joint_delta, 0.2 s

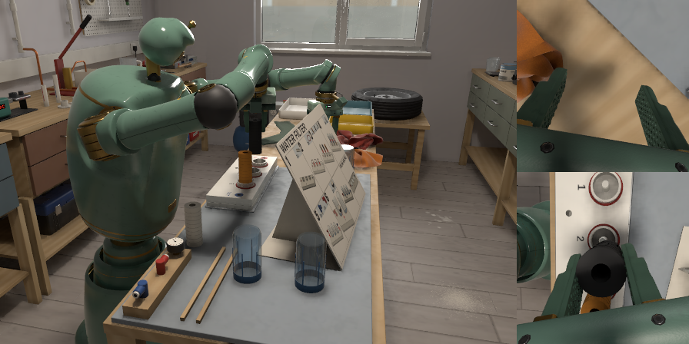R joints 123 13 -79 102 -96 98 -43, 412 65 205, -9 32 -94, 96 26 0, 36. L joints 111 47 -83 83 138 -127 21, 592 306 123, 0 0 -100, -87 -49 0, 68. Torso joints 189. Base. Camera 707 -1131 539, -22 91 -36, 97 23 0

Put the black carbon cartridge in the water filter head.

R461489481536468454555492 L500500500501500500500500 B500500500
